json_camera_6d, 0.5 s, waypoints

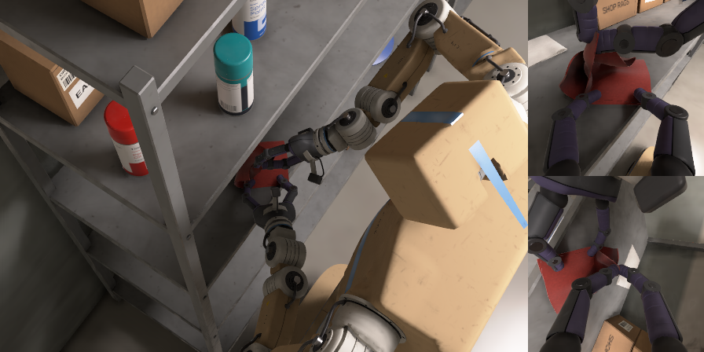R -3 -25 1691, -82 30 48, -56 -28 -78, 0, tips 0 -3 147, 0 8 149. L 3 14 1760, -18 -63 76, 98 -15 10, 49, tips 0 35 146, 0 -30 146. Camera 2578, 0 -40 -91
{"right": {"position": [-0.003, -0.025, 1.691], "rotation": [0.100, 0.910, -0.402, -0.563, -0.281, -0.777], "gripper": 0.000, "thumb": [0.000, -0.003, 0.147], "index": [0.000, 0.008, 0.149]}, "left": {"position": [0.003, 0.014, 1.760], "rotation": [-0.049, -0.765, -0.643, 0.983, -0.150, 0.103], "gripper": 0.049, "thumb": [0.000, 0.035, 0.146], "index": [0.000, -0.030, 0.146]}}

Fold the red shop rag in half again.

{"right": {"position": [-0.004, -0.025, 1.692], "rotation": [0.100, 0.910, -0.402, -0.554, -0.284, -0.782], "gripper": 0.000, "thumb": [0.000, 0.012, 0.139], "index": [0.000, -0.016, 0.136]}, "left": {"position": [0.004, 0.016, 1.762], "rotation": [-0.062, -0.766, -0.640, 0.985, -0.150, 0.084], "gripper": 0.027, "thumb": [0.000, 0.026, 0.144], "index": [0.000, -0.017, 0.144]}}
